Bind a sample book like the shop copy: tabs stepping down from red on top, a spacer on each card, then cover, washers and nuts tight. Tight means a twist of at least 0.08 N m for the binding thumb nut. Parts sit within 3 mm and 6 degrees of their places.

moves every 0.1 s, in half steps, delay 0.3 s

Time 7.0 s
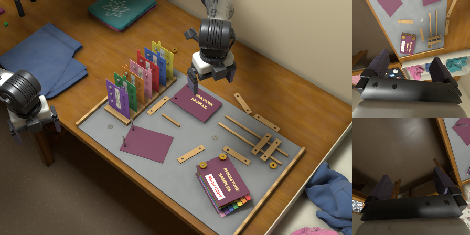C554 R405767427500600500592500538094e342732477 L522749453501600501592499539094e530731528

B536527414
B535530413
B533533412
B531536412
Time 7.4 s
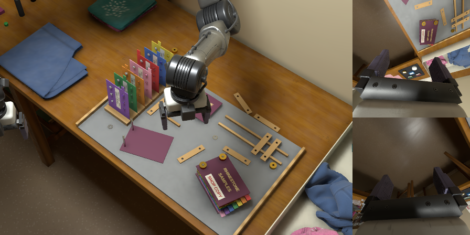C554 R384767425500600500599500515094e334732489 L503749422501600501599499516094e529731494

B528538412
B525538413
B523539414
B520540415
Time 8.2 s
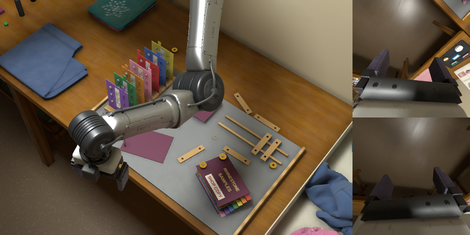C554 R353767445500600499593500464094e341732526 L455749384501600500594499465094e513731433

B505533428
B503530431
B501528435
B500525439
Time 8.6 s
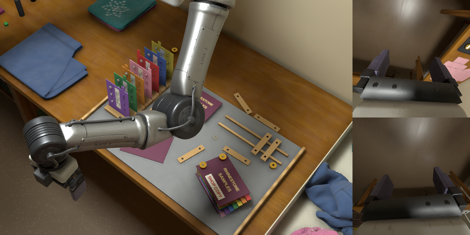C554 R347767465500600500583500444094e354732546 L432749381501600500583499444094e500731415

B499522444
B498520449
B497517454
B497515459
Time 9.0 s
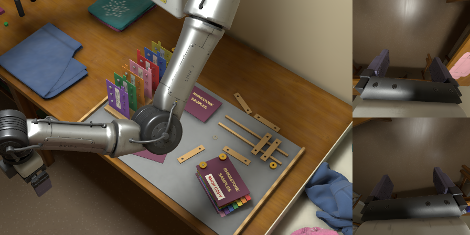C554 R347767484500600500570500429094e369732562 L414749386501600500570499429094e487731406

B498512464
B498510470
B498507476
B498505482
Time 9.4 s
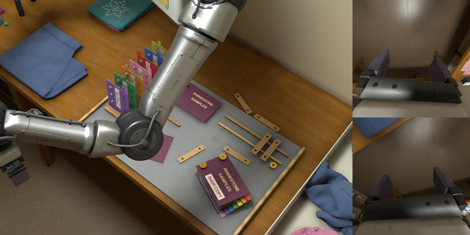C554 R349767500500600500560500420094e383732574 L402749394501600500560499420094e477731403

B499504487
hold
hold
hold
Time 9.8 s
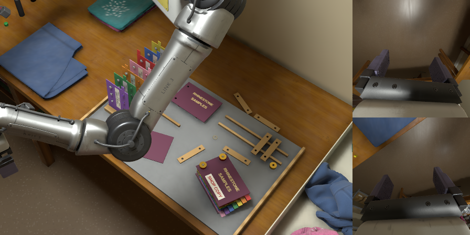C554 R351767509500600500553500415094e390732580 L396749399501600500554499416094e472731403

hold
hold
hold
Re488480509
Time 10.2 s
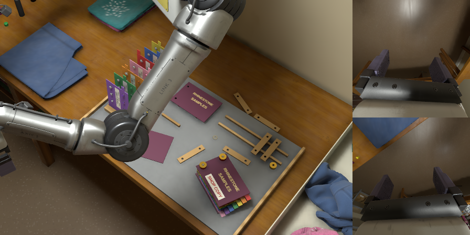C554 R352767510500600500552500415094e391732581 L395749400501600500553499415094e471731403

Re476460518
Re471452518
Re473452514
Re475452511
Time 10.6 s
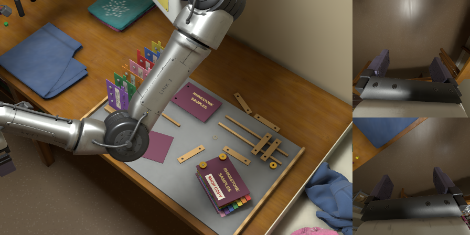C554 R352767510500600500552500415094e390730582 L395749400501600500553499415094e471731403

Re476452509
Re477452508
Re481458505
hold
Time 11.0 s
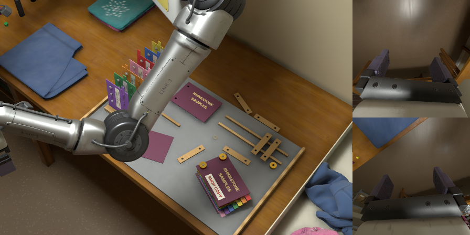C554 R351767510499600500552500415094e384720585 L395749400501600500553499415094e471731403

hold
hold
R514510492501500498460 L511504518500500500460e509506496
R532520484500502496460 L522508538500500500460e521510491
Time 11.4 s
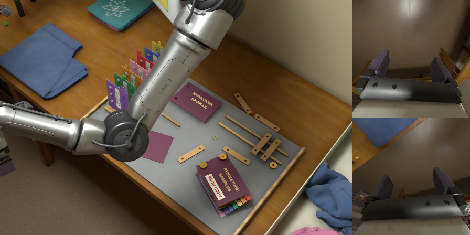C554 R351767510499600500552500415094e381712586 L395749400501600500553499415094e471731403

R563536472503508483460 L542516568501506498460e534516485
R585546461507516467500 L555522592499512497500e541518485
R603554453509524452500 L562526608500522496460e535516488
R612556454510528446460 L563526610501530494460e524500482
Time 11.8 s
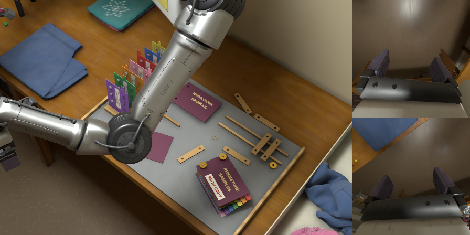C554 R356770508502600500551499414094e381714585 L398750405501600499552499415091e473732402

R613558452512530443460 L564526613501534491460e512484475
R613556448511530442460 L567526615501538491465e497470473
R612554447511530442460 L568526618501540491500e484462477
R611552448511530442460 L571528617502540489500e467456485
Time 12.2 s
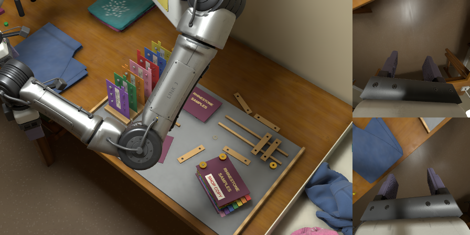C554 R378782499537593504533491406065e384724575 L411755428504600498537497407055e480735399

R607550446511530442460 L569530616502540489500e450454499
R605550445512528443467 L569532616502540489500e436454514
R606552448511526449500 L569534616501540491500e435474536
R604554452509522457500 L569534616501540491500e444508560
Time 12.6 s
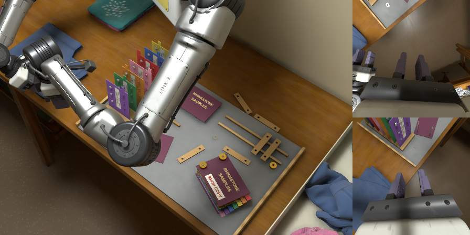C554 R402793487573568498507490401029e392737564 L425761452509599496509495401024e477728394

R592550461503514474500 L566534617502542489500e441512574
R573542466502506489500 L565536616502544489500e439512585
R547528474 L560538611501544491500e451522596
R530518485 L562544612501544491500e466538607
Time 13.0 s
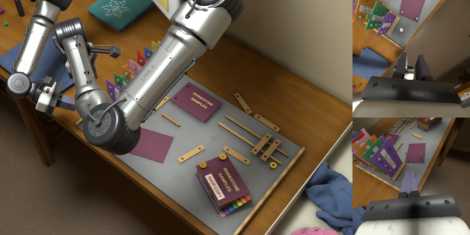C554 R424804477591539488487499401000e406750553 L440768476514599492479495402024e465723401

R514510496 L566550610501540491500e477542612
R503504499 L564552604500536493500
L555548589500524496500
L544544572499512497500
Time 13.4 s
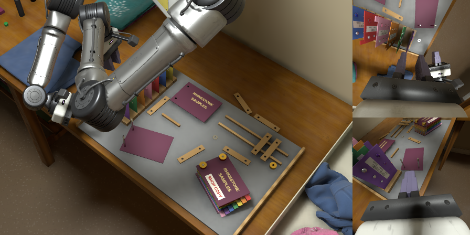C554 R434810472592537487486500401000e413754547 L454777500518597487449497414024e454728422

L531534550
L519520532
L508508514
L501504503
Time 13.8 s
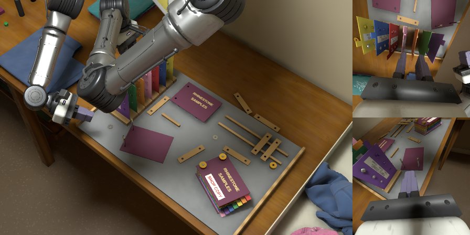C554 R434810472592537487486500401000e413754547 L465787517519597483436498423024e453737442

hold
hold
hold
hold
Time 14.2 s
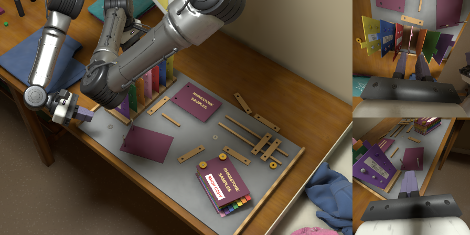C554 R434810472592538487486500401000e413754547 L466789520519597483437499423024e455739446

hold
L504506500499500502500
L508516502498500503500
L511528504495500504500
L511540502495500504500
L513558494
L512572486499500502476
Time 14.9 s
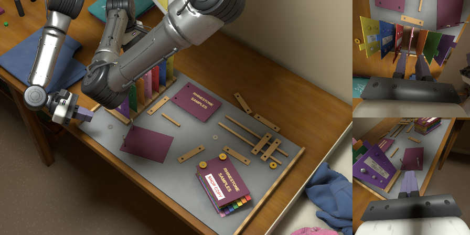C554 R434810472592538487486500401000e413754547 L467792521517597482437497423024e455739447

L511562485
L508540491
L502518497
hold
